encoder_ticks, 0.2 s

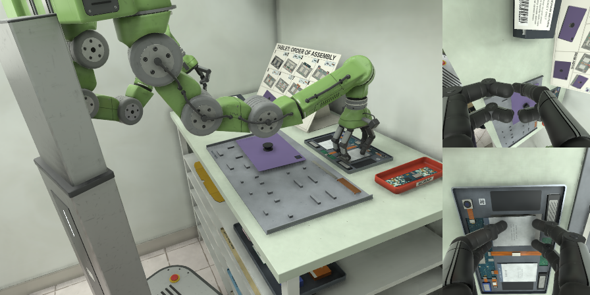R joints 26 28 32 48 127 138 -54, 572 -439 24, 0 0 -100, -91 41 0, 36, tips 18 -20 143, 18 32 146, -18 32 147, -18 -49 147. L joints 4 -26 78 89 131 163 -94, 470 131 179, 35 -34 -87, 75 -45 48, 0, tips 0 0 147, 18 -11 108, -18 -11 108, -18 11 109. Torso joints 668. Base. Camera -306 -848 540, 58 68 -45, 72 -68 -12
2346,2371,2412,2594,3497,3622,1428,36,18,-20,143,18,32,146,-18,32,147,-18,-49,147,2092,1748,2933,3060,3544,3898,980,0,0,0,147,18,-11,108,-18,-11,108,-18,11,109,668,0,0,2048

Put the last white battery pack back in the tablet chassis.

2347,2356,2425,2602,3488,3634,1423,21,19,-20,143,18,11,140,-18,11,140,-18,-11,139,2092,1748,2933,3061,3544,3898,980,0,0,0,147,18,-12,108,-18,-11,108,-18,11,109,668,0,0,2048
